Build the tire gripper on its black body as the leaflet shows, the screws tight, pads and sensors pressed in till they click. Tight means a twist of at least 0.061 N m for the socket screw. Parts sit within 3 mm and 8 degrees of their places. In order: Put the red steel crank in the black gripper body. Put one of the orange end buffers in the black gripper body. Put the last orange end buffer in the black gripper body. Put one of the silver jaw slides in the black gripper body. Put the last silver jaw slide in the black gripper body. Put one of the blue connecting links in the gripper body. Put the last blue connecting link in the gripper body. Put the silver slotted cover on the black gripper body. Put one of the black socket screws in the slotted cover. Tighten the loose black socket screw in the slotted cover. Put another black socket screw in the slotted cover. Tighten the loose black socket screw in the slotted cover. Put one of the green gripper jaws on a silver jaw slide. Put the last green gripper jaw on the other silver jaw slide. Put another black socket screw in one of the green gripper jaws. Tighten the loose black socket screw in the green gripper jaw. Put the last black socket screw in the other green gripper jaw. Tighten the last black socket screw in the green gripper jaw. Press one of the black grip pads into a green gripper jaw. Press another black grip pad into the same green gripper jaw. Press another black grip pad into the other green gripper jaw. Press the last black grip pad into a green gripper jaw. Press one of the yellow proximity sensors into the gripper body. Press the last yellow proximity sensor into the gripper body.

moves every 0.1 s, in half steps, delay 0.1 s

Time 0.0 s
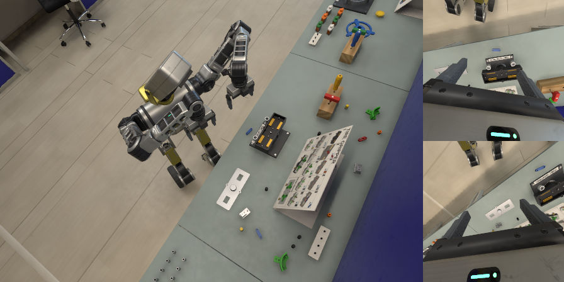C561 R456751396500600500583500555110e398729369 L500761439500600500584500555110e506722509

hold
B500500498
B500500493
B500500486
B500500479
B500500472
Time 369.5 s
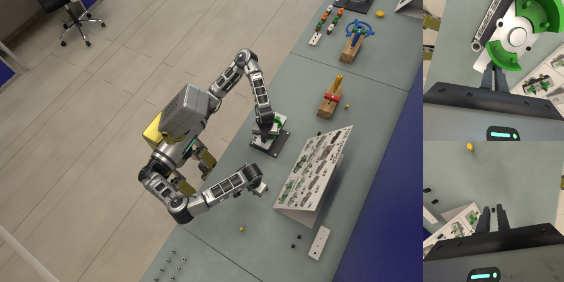C561 R505790338500600500423500564016e439742310 L526801406500600500598500479007e510734476

hold
L500502500
L500504500
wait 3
L500504500500546500500e510516505
L500504500500590500500
L500504500500608503500
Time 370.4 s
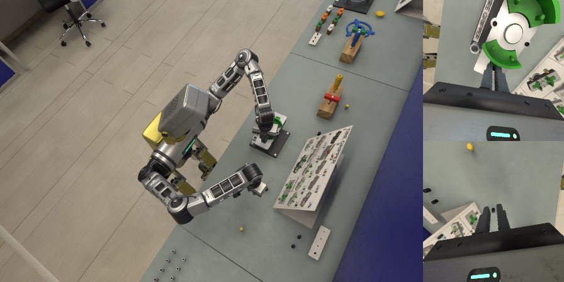C561 R505790338500600500423500564016e439742310 L526801406500600500586500450007e512736476

L500504500501610501500e515524505
L499504499500610500500
L499504499499610501500
L500504500499610501500e513524505
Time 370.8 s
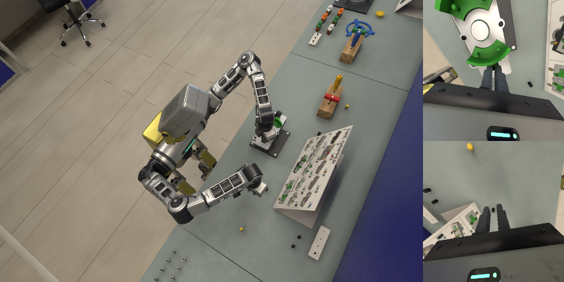C561 R505790338500600500423500564016e439742310 L526801406500600500524500403007e514740477

L500504500500610500500
L500504500500610500500
L500504500500610500500e510520502
L500504500499610501500
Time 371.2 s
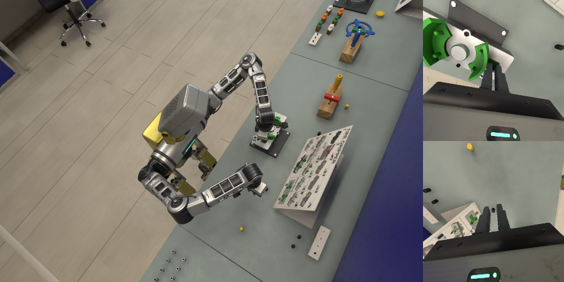C561 R505790338500600500423500564016e439742310 L526801406500600500447500415007e516744477

L500504500499610501500
L500504500500610500500e508518500
L500504500500610500500
L500504500500610500500
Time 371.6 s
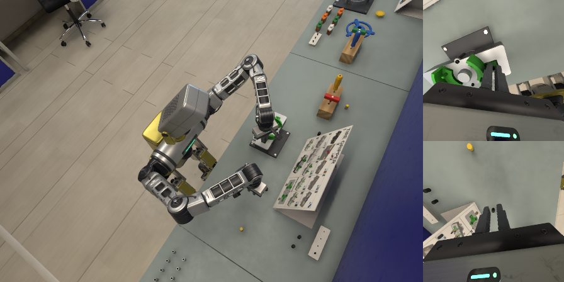C561 R505790338500600500423500564016e439742310 L526801406500600500401500489007e518747478

L500504500500610500500e507516499
L500504500500610500500
L500504500501610501500e500500500
L500504500501610501500
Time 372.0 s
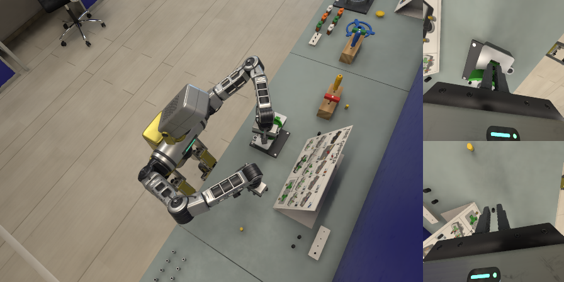C561 R505790338500600500423500564016e439742310 L526801406500600500417500556007e518749478

L500504500500602500500
L500504500500564500500
L500504500500526500500
hold
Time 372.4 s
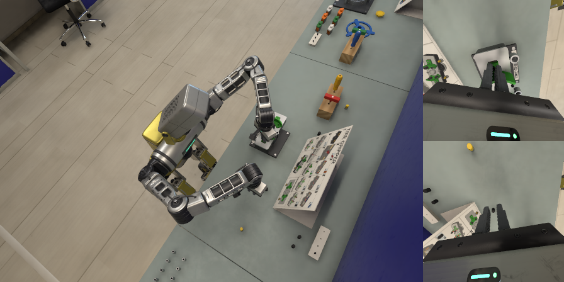C561 R505790338500600500423500564016e439742310 L526801406500600500453500588007e519749478

hold
L500504500500500500514
L500504500500500500509
hold
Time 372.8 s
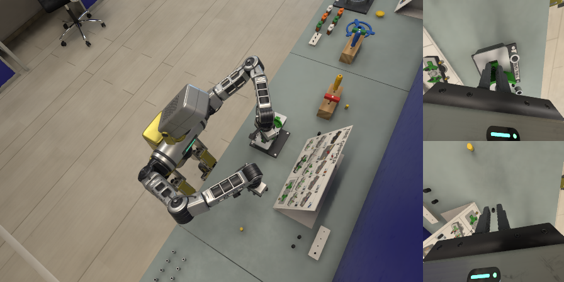C561 R505790338500600500423500564016e439742310 L526802406500600500454500589016e519749478

hold
L499494499
L499470499
L500450500500492500500
